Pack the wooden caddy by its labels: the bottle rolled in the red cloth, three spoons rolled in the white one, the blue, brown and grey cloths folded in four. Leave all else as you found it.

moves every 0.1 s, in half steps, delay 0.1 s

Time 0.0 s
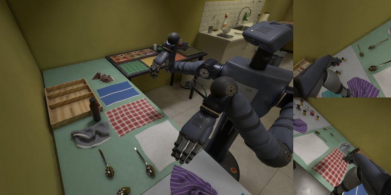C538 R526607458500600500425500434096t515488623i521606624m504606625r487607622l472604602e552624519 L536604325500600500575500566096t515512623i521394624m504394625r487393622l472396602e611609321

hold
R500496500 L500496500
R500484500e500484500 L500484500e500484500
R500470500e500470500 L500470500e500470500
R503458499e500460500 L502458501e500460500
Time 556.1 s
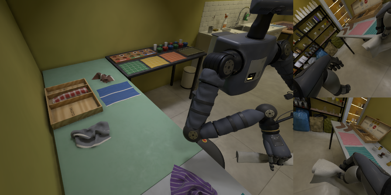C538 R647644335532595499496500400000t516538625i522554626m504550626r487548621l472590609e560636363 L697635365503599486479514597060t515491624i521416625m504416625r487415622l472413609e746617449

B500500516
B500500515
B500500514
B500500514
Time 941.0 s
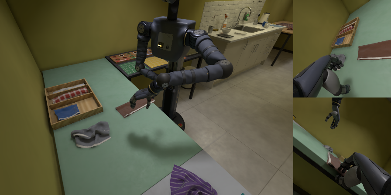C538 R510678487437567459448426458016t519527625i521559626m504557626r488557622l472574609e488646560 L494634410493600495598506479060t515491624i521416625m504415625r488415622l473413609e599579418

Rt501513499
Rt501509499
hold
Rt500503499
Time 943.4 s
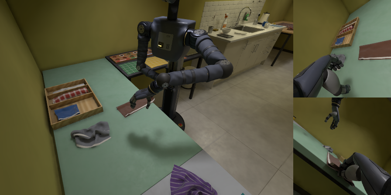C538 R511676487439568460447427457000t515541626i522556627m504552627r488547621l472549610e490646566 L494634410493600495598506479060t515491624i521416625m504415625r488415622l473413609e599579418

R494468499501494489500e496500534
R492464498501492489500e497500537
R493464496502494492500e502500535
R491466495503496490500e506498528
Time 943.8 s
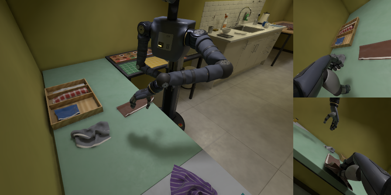C538 R509669486446573458444432453000t516541626i522556627m504552627r488547621l472549610e490646574 L494634411493600495598506479060t515491624i521416625m504415625r488415622l473413609e599579418

R492468494505498491500e502498517
R489466492506498492500
R488466489507500490500
R488468489507500490500
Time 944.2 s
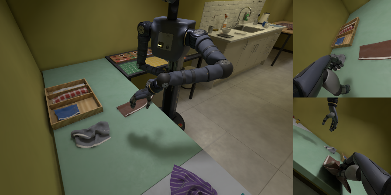C538 R507661484453579461439439449000t516541626i522556627m504552627r488547621l472549610e490646575 L494634410493600495598506479060t515491624i521416625m504415625r488415622l473413609e599579418

R486468488506500492500
R486470488506500492500
R484472487507500490500
R482472486509500487500
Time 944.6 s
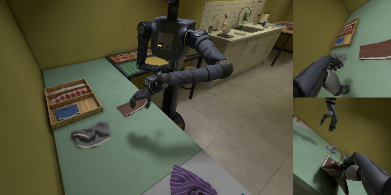C538 R505656482458584465436446446000t516541626i522556627m504552627r488547621l472549610e490646573 L494634410493600495598506479060t515491624i521416625m504415625r488415622l473413609e599579418

R480474483512500486500
R476474481515500485500
R474474480516500483500m501489495e501500464
R474478480513500484500e499500463
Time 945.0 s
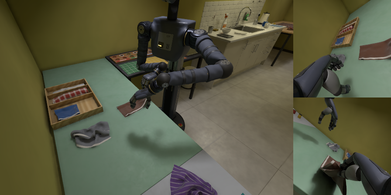C538 R500650479468591474430459441000t516541626i522556627m504552627r488547621l472549610e491646567 L494634410493600495598506479060t515491624i521416625m504415625r488415622l473413609e599579418

R475482478513500484500e501500464
R475488478514500482500
R475492478514500482500i498484494
R473496479516500483500
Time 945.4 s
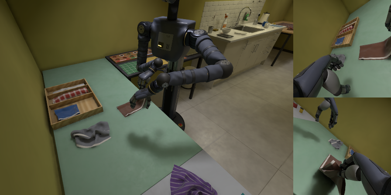C538 R495647474481597484426475438000t516541626i522556627m503552627r488547621l472549610e491646559 L494634410493600495598506479060t515491624i521416625m504415625r488415622l473413609e599579418

R471498478516500483500
R471500478515502481500m501490495e484490458
R474500477515502481500e481488459
R474500480513500484500
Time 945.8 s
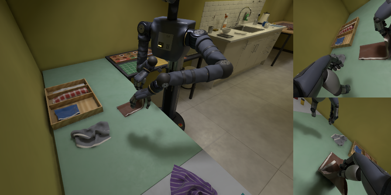C538 R489647470495600496423493436000t515541626i523555627m503551627r488547621l472549610e489644550 L494634410493600495598506479060t515491624i521416625m504415625r488415622l473413609e599579418

R478502482512500486500
R484500487508500489500e491492475
R489500492505500494500e482494482
R493500496504500497500e487496491
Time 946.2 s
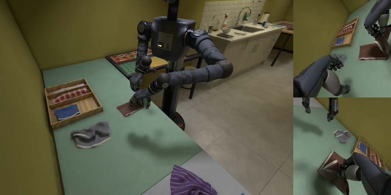C538 R486647466505600504423506436000t515542626i523555627m503550627r488547621l472549610e487643545 L495634410493600495598506479060t515491624i521416625m504415625r488415622l473413609e599579418

hold
hold
hold
hold
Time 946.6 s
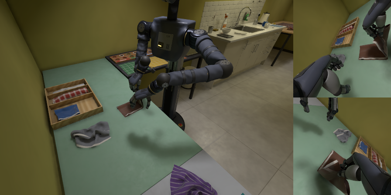C538 R485647466505600505423507436000t515542626i523555627m503550627r488547621l472549610e486642545 L494634410493600495598506479060t515491624i521416625m504415625r488415622l473413609e599579418

R498500499
R494500495502500496500
R489500490505500494500e482492484
R482500486507500490500e469486477
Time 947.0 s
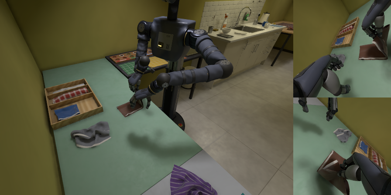C538 R484647465508599507424510436000t515542626i523555627m503550627r488547621l472549610e485641543 L495634411493600495598506479060t515491624i521416625m504415625r488415622l473413609e599579418

R475502483509502487500e475484474
R474502480512502486500e481484472
R478502482511502488500e479484471
R478504482508502489500e478484477
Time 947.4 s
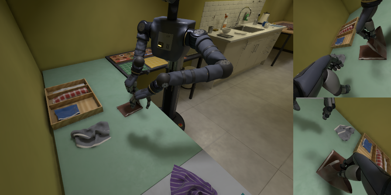C538 R479648461518597515424523439000t515542626i523555627m503550627r488547621l472549610e479638537 L494634410493600495598506479060t515491624i521416625m504415625r488415622l473413609e599579418

R477508483507500490500e476484481
R479512484507500490500e472484485
R479514484507500490500e466482487
R479518484507500490500e465480489
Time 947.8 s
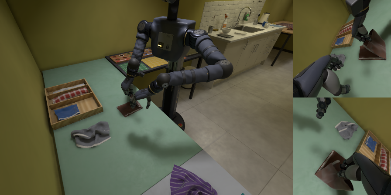C538 R475650458525595521426532440000t515542626i523555627m503550627r488547621l472549610e473634533 L494634410493600495598506479060t515491624i521416625m504415625r488415622l473413609e599579418

R479520484507500490500e464480490
R481520485507500490500e466480491
R482518486507500490500e468480492
R482520486505500491500e470480493
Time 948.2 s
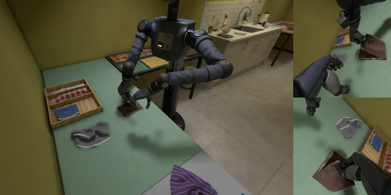C538 R471655454532591526429542443000t515542626i523555627m503550627r488547621l472549610e466629531 L494634410493600495598506479060t515491624i521416625m504415625r488415622l473413609e599579418

R481520488504500493500e471480494
R483520489505500494500e472480492
R484520487505500494500e473478491
R486520488505500494500e480482492
